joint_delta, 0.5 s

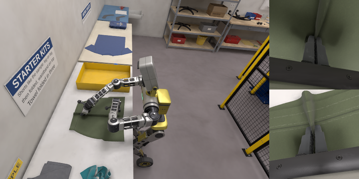R joints 84 -3 -103 43 -110 59 -123, 658 1 818, 50 -1 -87, -2 -100 -1, 6. L joints 92 17 -104 112 -94 77 -87, 337 11 821, 0 0 -100, -3 -100 0, 2. Torso joints 339. Base. Camera 314 882 2010, -10 -72 -68, -99 4 11

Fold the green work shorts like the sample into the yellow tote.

R530512509528511527504495 L527506529509538524495498 B500500500
